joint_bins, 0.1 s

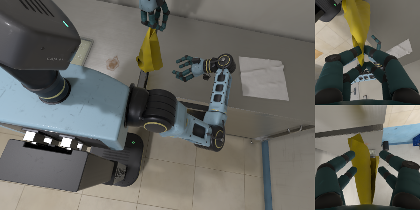R joints -9 47 18 101 -79 93 13, 395 -315 1091, 11 78 -61, -99 16 2, 44, tips 18 -30 131, 19 30 131, -19 30 131, -19 -30 131. L joints 129 -12 -114 64 -28 66 26, 423 -193 1311, -5 -36 -93, 83 -53 16, 0, tips 19 -2 130, 19 -14 130, -19 -7 131, -19 3 131. Torso joints 883. Camera -83 -220 1822, 36 -3 -93, 16 -98 9

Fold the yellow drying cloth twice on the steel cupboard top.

129 126 125 124 130 129 124 100 128 128 128 128 128 128 128 128 128 128 128 128 126 128 130 127 126 131 116 1 128 128 128 128 128 128 128 128 128 128 128 128 128
